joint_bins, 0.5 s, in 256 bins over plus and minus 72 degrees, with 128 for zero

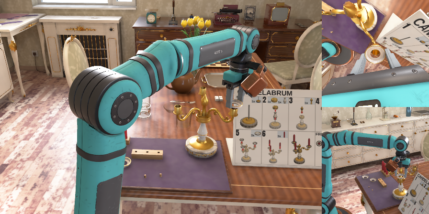R joints 64 5 87 0 88 96, 348 -581 264, 0 0 -100, 35 -94 0, 55. Camera -440 -2 730, 83 -31 -46, -35 -94 0

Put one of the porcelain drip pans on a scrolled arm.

128 128 129 128 127 128 105
